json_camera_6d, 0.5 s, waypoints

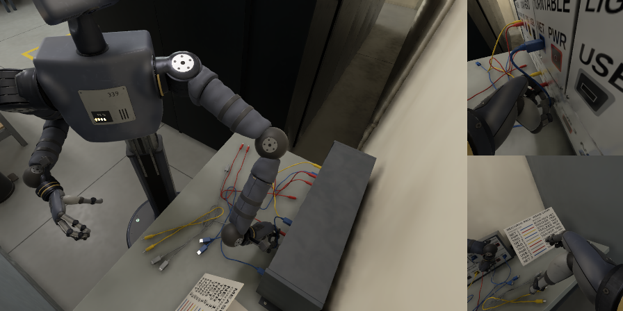R -435 186 785, 87 33 36, 8 63 -77, 96, tips 15 -12 123, 21 106 124, 4 106 125, -13 107 122, -28 104 102. L 149 328 932, 42 75 50, -58 65 -49, 5, tips 18 -33 107, 18 -60 109, 7 -45 63, -10 -42 56, -22 -41 51. Base. Camera 979, 3 -64 -77
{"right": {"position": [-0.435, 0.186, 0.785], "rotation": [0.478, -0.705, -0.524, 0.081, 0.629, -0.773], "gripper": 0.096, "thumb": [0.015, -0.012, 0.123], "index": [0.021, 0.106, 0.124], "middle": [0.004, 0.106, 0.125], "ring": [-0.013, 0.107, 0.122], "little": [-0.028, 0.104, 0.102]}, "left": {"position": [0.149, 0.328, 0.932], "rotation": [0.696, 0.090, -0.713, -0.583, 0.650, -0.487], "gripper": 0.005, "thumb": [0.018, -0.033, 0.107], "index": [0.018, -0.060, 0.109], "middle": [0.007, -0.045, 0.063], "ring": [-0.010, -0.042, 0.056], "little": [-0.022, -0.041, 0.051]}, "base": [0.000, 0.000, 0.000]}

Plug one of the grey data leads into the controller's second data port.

{"right": {"position": [-0.433, 0.188, 0.784], "rotation": [0.480, -0.703, -0.524, 0.081, 0.631, -0.772], "gripper": 0.096, "thumb": [0.015, -0.012, 0.123], "index": [0.021, 0.106, 0.124], "middle": [0.004, 0.106, 0.125], "ring": [-0.013, 0.107, 0.122], "little": [-0.028, 0.104, 0.102]}, "left": {"position": [0.159, 0.337, 0.924], "rotation": [0.693, 0.086, -0.716, -0.585, 0.647, -0.489], "gripper": 0.000, "thumb": [0.021, -0.057, 0.090], "index": [0.023, -0.036, 0.091], "middle": [0.007, -0.045, 0.063], "ring": [-0.010, -0.042, 0.057], "little": [-0.021, -0.041, 0.052]}, "base": [0.000, 0.000, 0.000]}
